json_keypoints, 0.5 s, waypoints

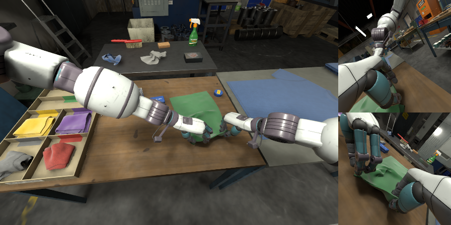R 510 -321 847, 8 3 -100, 93 37 9, 0, tips 24 46 154, 32 65 156, 7 61 153. L 468 -173 872, -6 -37 -93, 14 92 -37, 30, tips 21 -33 153, 30 -83 154, 6 -83 154. Base. Head -6 50. Camera 205 -8 1407, 63 -6 -77, -10 -100 0
{"right": {"points": [499.7, -324.1, 966.6, 500.3, -324.7, 846.2, 518.9, -317.3, 847.9], "thumb": [23.6, 46.2, 154.4], "index": [31.7, 64.7, 155.6], "middle": [6.7, 60.6, 153.2]}, "left": {"points": [475.4, -128.2, 983.8, 471.8, -149.6, 863.1, 464.9, -195.5, 881.9], "thumb": [21.4, -32.6, 153.1], "index": [29.5, -83.3, 154.3], "middle": [5.8, -83.0, 154.0]}, "base": [0.0, 0.0, 0.000], "head": [-0.099, 0.881]}

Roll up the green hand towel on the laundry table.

{"right": {"points": [499.7, -324.2, 966.6, 500.4, -324.6, 846.2, 518.9, -317.2, 847.9], "thumb": [24.7, 77.9, 141.4], "index": [28.4, 43.1, 146.1], "middle": [6.6, 54.1, 149.8]}, "left": {"points": [483.4, -130.4, 953.3, 475.3, -156.5, 833.7, 461.2, -200.0, 854.9], "thumb": [21.7, -32.6, 153.5], "index": [29.5, -84.1, 154.7], "middle": [5.8, -83.3, 154.2]}, "base": [-0.1, 0.0, 0.000]}
